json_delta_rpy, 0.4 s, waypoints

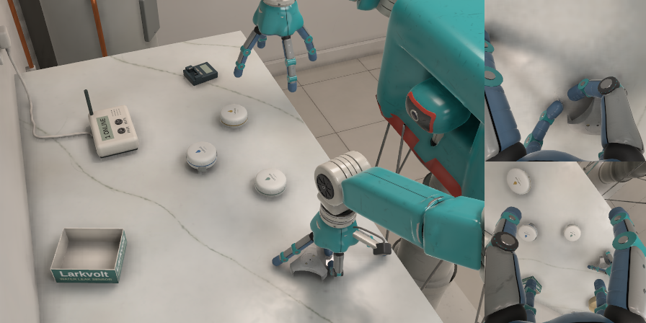R 401 -121 252, 0 0 -100, 0 100 0, 126, tips 0 -73 123, 72 0 123, 0 72 123, -72 0 123. L 397 149 0, -1 0 -100, 25 97 0, 13, tips 0 13 111, 96 0 108, 0 -13 111, -97 0 108. Camera 741 640 811, -24 -67 -70, -94 34 0

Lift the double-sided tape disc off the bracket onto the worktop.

{"right": {"position": {"x": -0.1, "y": 0.0, "z": 0.1}}, "left": {"position": {"x": -0.1, "y": 0.3, "z": 2.2}, "rotation": {"roll": 0.0, "pitch": 0.1, "yaw": 0.0}, "grip": 0.13, "thumb": {"thumb_x": 0.0, "thumb_y": 0.1, "thumb_z": 0.3}, "index": {"index_x": 0.4, "index_y": 0.0, "index_z": -0.6}, "middle": {"middle_x": 0.0, "middle_y": -2.0, "middle_z": 1.0}, "ring": {"ring_x": -0.3, "ring_y": 0.0, "ring_z": 0.5}}}
